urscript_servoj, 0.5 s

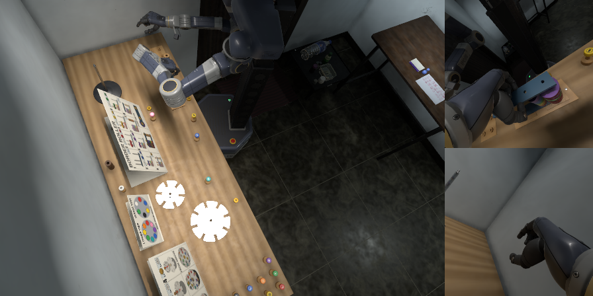R joints -18 -15 16 107 -27 -6 31, 518 -205 172, 77 0 -64, 64 0 77, 25, tips 15 19 124, 15 75 126, 7 44 74, -10 40 66, -22 39 60. L joints 25 79 -105 79 117 -85 -108, 372 80 132, -1 3 -100, 93 37 0, 19, tips 16 -23 107, 17 -69 108, 7 -45 63, -10 -43 56, -22 -42 51. Torso joints 652. Base. Camera 304 948 1393, -14 -34 -93, -99 6 13
servoj([-0.3219, -0.2667, 0.2859, 1.8603, -0.4714, -0.0962, 0.5449]) # right
rq_move(188) # right
set_thumb([0.015, 0.019, 0.124]) # right
set_index([0.015, 0.075, 0.126]) # right
set_middle([0.007, 0.044, 0.074]) # right
set_ring([-0.010, 0.040, 0.066]) # right
set_little([-0.022, 0.039, 0.060]) # right
servoj([0.4363, 1.3814, -1.8268, 1.3762, 2.0486, -1.4878, -1.8786]) # left
rq_move(204) # left
set_thumb([0.016, -0.023, 0.107]) # left
set_index([0.017, -0.069, 0.108]) # left
set_middle([0.007, -0.045, 0.063]) # left
set_ring([-0.010, -0.043, 0.056]) # left
set_little([-0.022, -0.042, 0.051]) # left
set_torso([0.652])
set_base([0.000, 0.000, 0.0000])

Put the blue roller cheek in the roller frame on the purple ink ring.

rq_move(189) # right
set_thumb([0.015, 0.020, 0.124]) # right
set_index([0.015, 0.074, 0.126]) # right
set_little([-0.021, 0.039, 0.059]) # right
servoj([0.4333, 1.3663, -1.8325, 1.3648, 2.0371, -1.4814, -1.8867]) # left
rq_move(244) # left
set_thumb([0.016, -0.032, 0.104]) # left
set_index([0.018, -0.059, 0.104]) # left
set_little([-0.021, -0.042, 0.051]) # left
set_base([0.000, 0.000, -0.0002])
